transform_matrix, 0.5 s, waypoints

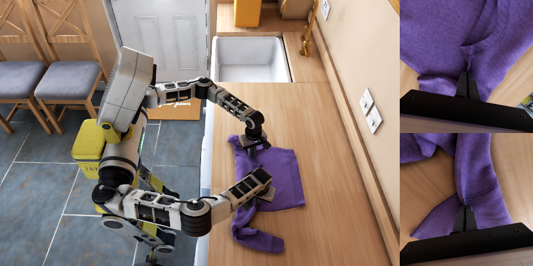R 545 -102 928, 5 13 -99, -94 35 0, 2. L 540 121 928, 3 -8 -100, -93 -37 0, 2. Base. Camera 387 -644 1998, -6 64 -77, 100 4 -4
right matrix: -0.349 -0.936 0.053 0.545 -0.926 0.353 0.130 -0.102 -0.141 -0.004 -0.990 0.928; gripper: 0.002
left matrix: 0.365 -0.931 0.031 0.540 -0.927 -0.366 -0.083 0.121 0.088 0.001 -0.996 0.928; gripper: 0.002
base: 0.000 0.000 0.000

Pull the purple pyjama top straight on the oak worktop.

right matrix: -0.349 -0.936 0.053 0.534 -0.926 0.353 0.130 -0.102 -0.140 -0.004 -0.990 0.963; gripper: 0.003
left matrix: 0.366 -0.930 0.031 0.528 -0.927 -0.367 -0.083 0.122 0.088 0.001 -0.996 0.962
